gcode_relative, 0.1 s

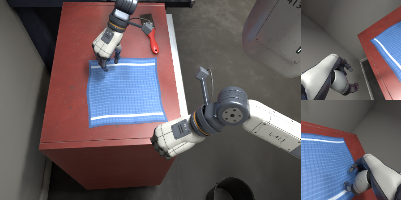R 366 -407 55, 0 0 -100, 100 1 0, 19, tips 15 22 124, 15 69 125, 6 43 74, -10 40 66, -21 39 59. L 484 -69 137, 0 0 -100, -82 57 0, 23, tips 15 -18 125, 15 -70 126, 6 -43 74, -10 -40 66, -22 -39 59. Camera 684 1 721, -40 -28 -87, -66 75 6

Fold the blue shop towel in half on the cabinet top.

T1 G91 G1 X9.2 Y5.1 Z-0.5 A0.0 B0.1 C2.1 S12.8
T1 M100 (thumb) 1.0 3.3 -1.0
T1 M100 (index) 1.1 -6.2 -0.9
T1 M100 (middle) 0.1 0.8 -1.2
T2 G91 G1 X-5.9 Y-5.4 Z-2.4 A0.2 B-0.2 C-4.1 S16.0
T2 M100 (thumb) 0.0 5.2 -1.0
T2 M100 (index) 0.1 3.2 -1.0
